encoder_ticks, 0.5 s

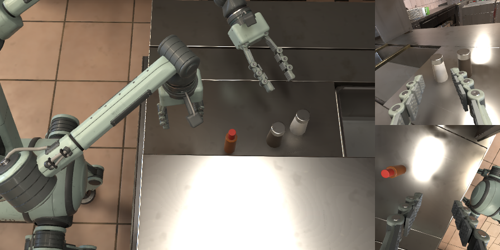R joints 135 9 -118 58 -43 100 122, 590 -43 158, 0 0 -100, -99 -16 0, 54. L joints 120 26 -144 58 -145 -42 87, 818 103 89, 52 -80 -29, -84 -54 0, 48. Torso joints 243. Camera 616 -558 1182, -1 44 -90, 100 2 0
3584,2151,703,2705,1555,3185,3435,54,3408,2348,415,2708,393,1565,3037,48,243

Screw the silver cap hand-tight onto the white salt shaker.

done
